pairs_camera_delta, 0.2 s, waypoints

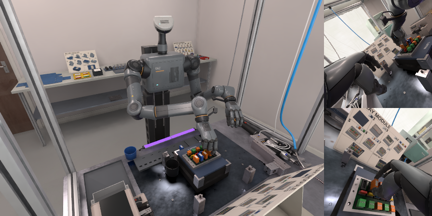R 223 199 787, 3 91 41, 21 40 -89, 11, tips 16 28 123, 25 66 125, 6 45 63, -14 42 56. L 392 91 934, 0 100 0, 2 0 100, 55, tips 17 -11 124, 27 -82 125, 6 -83 125, -16 -84 121. Base. Camera 692, -3 -88 -47

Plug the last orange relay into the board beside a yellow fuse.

R: position x=+0 y=+6 z=+3 rotation rx=-0.1 ry=-0.4 rz=+0.2 grip=-11 thumb thumb_x=+5 thumb_y=+20 thumb_z=-6 index index_x=-2 index_y=-20 index_z=-7 middle middle_x=+0 middle_y=+0 middle_z=+0 ring ring_x=+0 ring_y=-1 ring_z=+0 | L: position x=+0 y=+0 z=+0 grip=+1 thumb thumb_x=+0 thumb_y=+0 thumb_z=+0 index index_x=+0 index_y=-1 index_z=+0 middle middle_x=+0 middle_y=+0 middle_z=+0 ring ring_x=+0 ring_y=+0 ring_z=+0 | base forward=+0 left=+0 turn_left=+0.0
